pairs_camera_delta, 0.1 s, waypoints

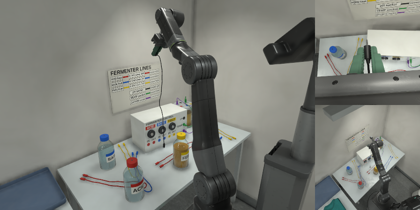R -14 -293 1075, -43 55 71, 73 -24 63, 12. Base. Camera 1537, -3 -94 -33

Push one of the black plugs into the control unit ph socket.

position x=+3 y=-1 z=+3 rotation rx=+0.2 ry=-0.2 rz=-0.2 grip=-12 | base forward=+0 left=+1 turn_left=+0.0
